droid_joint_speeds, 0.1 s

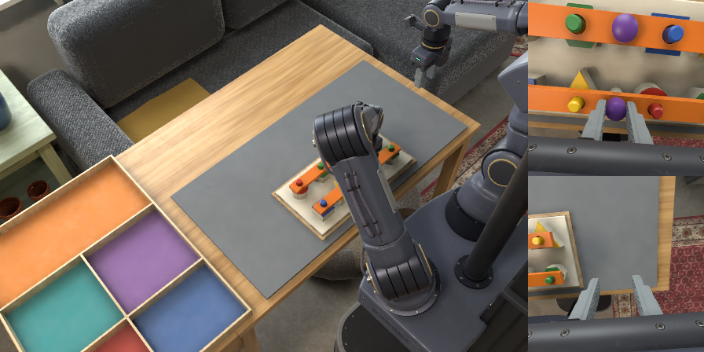R joints -8 7 -13 103 -20 69 1, 396 -304 202, 0 0 -100, 0 -100 0, 42. L joints -28 37 12 111 -31 49 62, 354 -7 80, 0 0 -100, 1 -100 0, 25. Torso joints 431. Base. Camera -159 672 1233, 48 -34 -81, -65 -75 -7

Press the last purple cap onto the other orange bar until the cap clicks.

[0.00, 0.00, 0.00, 0.00, 0.00, 0.00, 0.00, 0.62, -0.01, 0.03, -0.01, 0.00, -0.02, -0.03, 0.02, 0.87, 0.000, 0.000, 0.000, 0.00]
